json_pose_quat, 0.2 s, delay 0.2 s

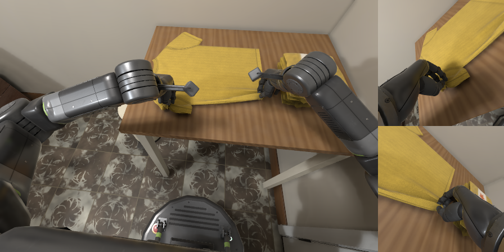R 538 -192 20, -1 0 -100, 100 0 -1, 0, tips 18 48 120, 22 61 126, 4 55 124, -12 53 122, -27 54 109. L 459 121 43, 0 0 -100, -100 0 0, 0, tips 16 -48 120, 27 -53 124, 4 -55 124, -12 -51 122, -28 -53 109. Base. Camera 141 9 475, 48 7 -87, 12 -99 -2
{"right": {"position": [0.538, -0.192, 0.020], "rotation": [0.002, -0.707, -0.707, 0.002], "gripper": 0.000, "thumb": [0.018, 0.048, 0.120], "index": [0.022, 0.061, 0.126], "middle": [0.004, 0.055, 0.124], "ring": [-0.012, 0.053, 0.122], "little": [-0.027, 0.054, 0.109]}, "left": {"position": [0.459, 0.121, 0.043], "rotation": [0.002, 0.707, -0.707, -0.001], "gripper": 0.000, "thumb": [0.016, -0.048, 0.120], "index": [0.027, -0.053, 0.124], "middle": [0.004, -0.055, 0.124], "ring": [-0.012, -0.051, 0.122], "little": [-0.028, -0.053, 0.109]}, "base": [0.000, 0.000, 0.000]}

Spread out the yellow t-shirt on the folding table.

{"right": {"position": [0.545, -0.192, 0.034], "rotation": [0.002, -0.707, -0.707, 0.001], "thumb": [0.020, 0.070, 0.108], "index": [0.020, 0.039, 0.117], "middle": [0.005, 0.048, 0.120], "ring": [-0.012, 0.052, 0.122]}, "left": {"position": [0.488, 0.121, 0.087], "rotation": [0.001, 0.707, -0.707, 0.000], "thumb": [0.019, -0.072, 0.107], "index": [0.020, -0.039, 0.117], "middle": [0.005, -0.048, 0.121], "little": [-0.028, -0.052, 0.109]}}
